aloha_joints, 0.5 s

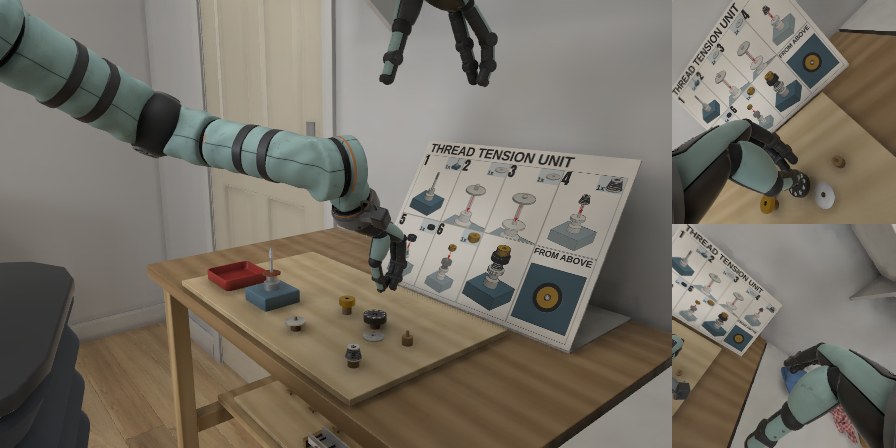R joints 120 32 -99 91 -119 78 -114, 510 36 382, -1 0 -100, 100 0 -1, 81, tips 13 -10 103, 18 89 104, 3 89 105. L joints 49 42 -59 88 53 -93 111, 550 219 97, -1 0 -100, -89 -45 1, 5, tips 13 -30 104, 20 -48 105, 5 -48 105. Torso joints 342. Base. Camera 234 -437 367, 33 91 -24, 94 -35 -1
[0.859, 0.730, -1.022, 1.533, 0.922, -1.616, 1.943, 0.06, 0.013, -0.030, 0.104, 0.020, -0.048, 0.105, 0.005, -0.048, 0.105, 2.095, 0.558, -1.720, 1.580, -2.082, 1.360, -1.996, 1.00, 0.013, -0.010, 0.103, 0.018, 0.089, 0.104, 0.003, 0.089, 0.105, 0.342, 0.000, 0.000, 0.000]

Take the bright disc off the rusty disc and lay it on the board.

[0.857, 0.730, -1.022, 1.529, 0.920, -1.612, 1.941, 0.00, 0.013, -0.028, 0.106, 0.021, -0.051, 0.107, 0.004, -0.040, 0.102, 2.095, 0.555, -1.720, 1.577, -2.081, 1.360, -1.997, 1.00, 0.013, -0.010, 0.103, 0.018, 0.089, 0.104, 0.003, 0.089, 0.105, 0.341, 0.000, 0.000, 0.000]
